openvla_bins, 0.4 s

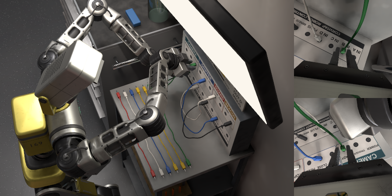R 182 -137 1780, 65 4 76, -38 -85 37, 22. L 164 -116 1888, 77 26 59, -36 -58 73, 22. Base. Camera 1603, -1 -56 -83

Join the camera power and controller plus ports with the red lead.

115 129 118 128 129 129 51 113 126 120 129 129 128 62 128 128 128
